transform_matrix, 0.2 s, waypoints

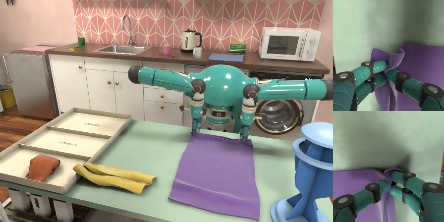R 386 -91 828, -2 0 -100, -100 2 2, 0, tips 0 -8 143, 12 11 146, -12 9 146. L 390 139 828, -2 0 -100, 100 -2 -2, 0, tips 0 6 142, 12 -11 146, -12 -9 145. Base. Camera 1436 46 1408, -88 -24 -41, -27 96 1
right matrix: -0.019 -1.000 -0.024 0.386 -1.000 0.019 0.003 -0.091 -0.003 0.024 -1.000 0.828; gripper: 0.000; thumb: 0.000 -0.008 0.143; index: 0.012 0.011 0.146; middle: -0.012 0.009 0.146
left matrix: 0.019 1.000 -0.022 0.390 1.000 -0.019 0.002 0.139 0.002 -0.022 -1.000 0.828; gripper: 0.000; thumb: 0.000 0.006 0.142; index: 0.012 -0.011 0.146; middle: -0.012 -0.009 0.145
base: 0.000 0.000 0.000

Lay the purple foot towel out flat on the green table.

right matrix: -0.019 -0.999 -0.026 0.379 -1.000 0.019 0.003 -0.091 -0.003 0.026 -1.000 0.824; thumb: 0.000 0.011 0.132; index: 0.012 -0.008 0.137; middle: -0.012 -0.008 0.137
left matrix: 0.019 1.000 -0.024 0.383 1.000 -0.019 0.003 0.139 0.002 -0.024 -1.000 0.822; thumb: 0.000 -0.012 0.132; index: 0.012 0.006 0.137; middle: -0.012 0.008 0.137
